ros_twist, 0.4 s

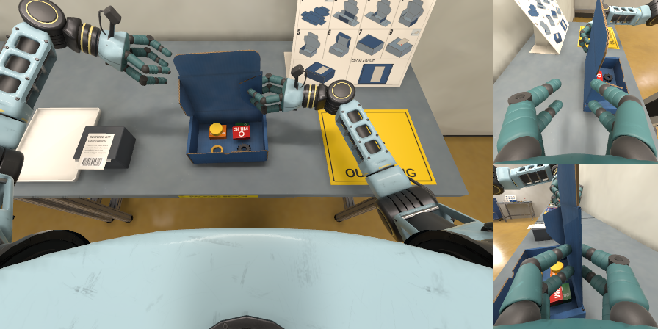R 528 -19 973, 21 97 -14, 98 -21 0, 5, tips 18 -12 129, 19 8 129, -19 11 129, -19 -9 129. L 557 213 1037, 8 -85 -53, -100 -10 0, 41, tips 19 29 132, 19 -28 131, -19 -29 131, -19 28 131. Base. Head 0 66. Camera 114 1 1419, 40 0 -91, 0 -100 0

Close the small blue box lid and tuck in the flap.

right_twist: {linear: {x: 0.000, y: -0.001, z: 0.000}, angular: {x: 0.00, y: 0.00, z: 0.00}}
right_gripper: {position: 0.002}
right_thumb: {thumb_x: 0.000, thumb_y: -0.003, thumb_z: 0.001}
right_index: {index_x: 0.000, index_y: 0.004, index_z: 0.003}
right_middle: {middle_x: 0.000, middle_y: 0.006, middle_z: 0.003}
right_ring: {ring_x: 0.000, ring_y: -0.004, ring_z: 0.002}
left_twist: {linear: {x: 0.055, y: -0.186, z: 0.097}, angular: {x: 1.28, y: -0.16, z: -0.01}}
left_gripper: {position: 0.041}
left_thumb: {thumb_x: 0.000, thumb_y: 0.000, thumb_z: 0.000}
left_index: {index_x: 0.000, index_y: 0.000, index_z: 0.000}
left_middle: {middle_x: 0.000, middle_y: 0.000, middle_z: 0.000}
left_ring: {ring_x: 0.000, ring_y: 0.000, ring_z: 0.000}
cmd_vel: {linear: {x: 0.000, y: 0.000}, angular: {z: 0.000}}
head: {pan: 0.00, tilt: 0.00}
